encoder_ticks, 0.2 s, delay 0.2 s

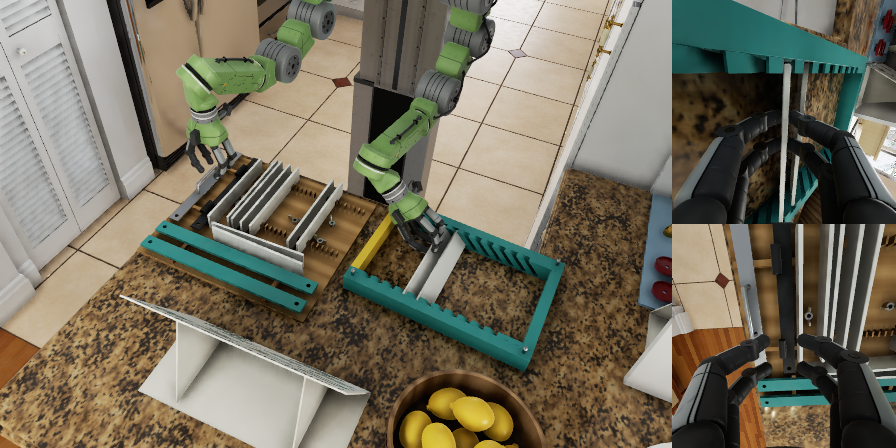R joints 5 8 53 56 68 -157 -25, 557 -237 134, 0 0 -100, 3 100 0, 29, tips 18 -23 147, 18 23 147, -18 23 147, -18 -22 146. L joints -9 -25 65 52 96 117 54, 459 315 39, 4 70 -71, 3 71 70, 2, tips 18 10 146, 18 -8 147, -18 -9 147, -18 10 147. Torso joints 842. Base. Camera 1399 476 1053, -63 -28 -72, -44 90 3
2101,2134,2648,2685,2817,265,1761,29,18,-23,147,18,23,147,-18,23,147,-18,-22,146,1945,1765,2783,2644,3141,3382,2660,2,18,10,146,18,-8,147,-18,-9,147,-18,10,147,842,0,0,2048

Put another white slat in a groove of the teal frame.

2101,2134,2648,2684,2817,265,1761,29,18,-23,147,18,23,146,-18,23,146,-18,-23,146,1945,1764,2782,2646,3143,3380,2661,9,18,14,147,18,-11,147,-18,-11,147,-18,13,147,842,0,0,2048
